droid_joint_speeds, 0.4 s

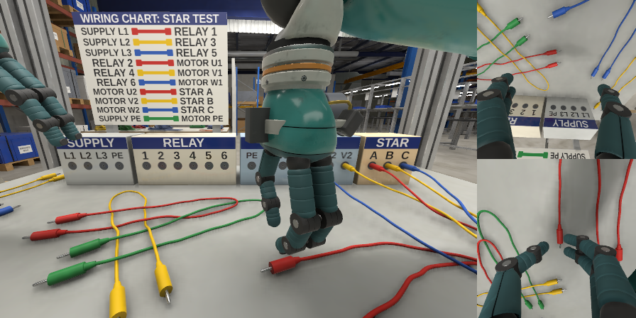R joints 90 44 -65 120 84 -96 -105, 372 -52 58, 2 0 -100, -94 -33 -2, 22, tips 0 -20 145, 12 19 147, -12 19 147. L joints 77 91 -44 123 95 -90 -36, 428 309 159, 20 0 -98, -1 100 -1, 126, tips 0 75 145, 12 -74 147, -12 -74 147. Torso joints 452. Base. Head 0 15. Camera 199 0 184, 97 0 -26, 0 -100 0

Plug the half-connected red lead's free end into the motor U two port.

[-0.02, 0.00, -0.02, 0.01, -0.04, 0.01, 0.00, 0.82, 0.000, 0.000, 0.000, 0.000, 0.000, 0.000, 0.000, 0.000, 0.000, 0.00, 0.00, 0.00, 0.00, 0.00, 0.00, 0.00, 0.00, 0.000, 0.000, 0.000, 0.000, 0.000, 0.000, 0.000, 0.000, 0.000, 0.000, 0.000, 0.000, 0.000, 0.00, 0.00]
